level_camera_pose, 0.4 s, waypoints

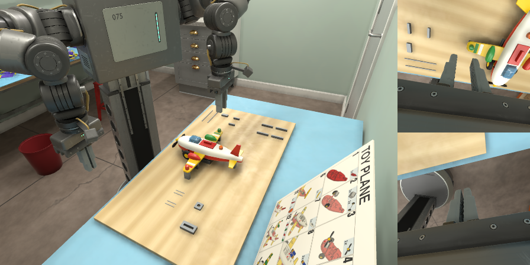R -309 433 499, 0 100 0, -49 0 -87, 3. L 60 420 766, 0 100 -1, -50 0 -87, 24. Camera 1364, -3 56 82, 100 4 0
R423608375500600500451500413003 L515605441500600499450500413024

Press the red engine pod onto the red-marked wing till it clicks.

R423608375500600500451500413007 L526605458500600500451500413024
